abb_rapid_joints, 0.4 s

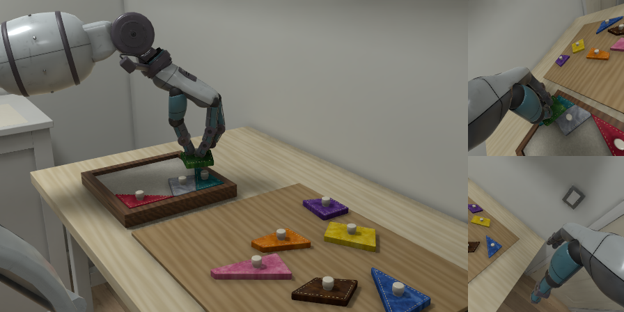R joints 105 79 -31 124 -102 100 -134, 594 -428 289, 0 0 -100, 99 -17 0, 119, tips 21 -13 152, 30 130 154, 6 130 155. L joints 122 53 -78 89 96 -63 -15, 850 241 99, 0 0 -100, -65 76 0, 5, tips 21 -43 153, 34 -66 155, 9 -71 155. Torso joints 281. Base. Camera 60 -452 476, 74 57 -36, 60 -80 -1
T_ROB_R: MoveAbsJ [104.8,79.1,-30.8,123.6,-101.5,100.1,-133.9], vmax, fine, tool0;
T_ROB_R: g_MoveTo 119.0;
T_ROB_R: Set_thumb [21.3,-13.5,151.9];
T_ROB_R: Set_index [29.9,129.6,153.6];
T_ROB_R: Set_middle [5.8,130.3,154.5];
T_ROB_L: MoveAbsJ [122.0,52.7,-77.6,89.3,96.4,-62.9,-15.0], vmax, fine, tool0;
T_ROB_L: g_MoveTo 4.5;
T_ROB_L: Set_thumb [21.5,-43.5,153.5];
T_ROB_L: Set_index [34.0,-66.2,154.6];
T_ROB_L: Set_middle [8.5,-70.7,154.9];
Set_torso [280.7];
Set_base [0.0,0.0,0.0];

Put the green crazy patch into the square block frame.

T_ROB_R: MoveAbsJ [105.0,79.0,-30.7,123.5,-101.5,100.4,-133.9], vmax, fine, tool0;
T_ROB_R: Set_thumb [21.3,-13.4,152.0];
T_ROB_L: MoveAbsJ [120.9,55.8,-77.0,85.7,99.6,-63.7,-22.4], vmax, fine, tool0;
T_ROB_L: g_MoveTo 0.0;
T_ROB_L: Set_thumb [20.6,-47.8,152.2];
T_ROB_L: Set_index [33.8,-65.2,154.3];
T_ROB_L: Set_middle [9.1,-67.6,153.1];
Set_torso [279.6];
Set_base [0.0,0.1,0.0];
